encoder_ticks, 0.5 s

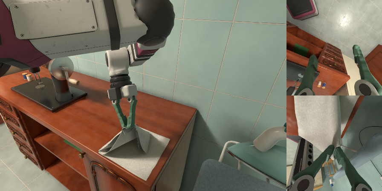R joints -32 99 104 -88 87 51, 160 -465 138, -47 -7 -88, -61 -69 38, 2. L joints 54 46 54 -144 115 169, 532 383 208, 0 0 -100, 0 100 0, 100. Torso joints 750. Camera -233 -418 465, 85 -20 -49, -23 -97 1
1689,3172,3228,1044,3033,2627,2,2668,2576,2658,406,3357,3971,100,750

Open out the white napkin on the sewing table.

1854,3190,3384,1047,2965,2828,6,2667,2576,2663,407,3360,3975,100,750
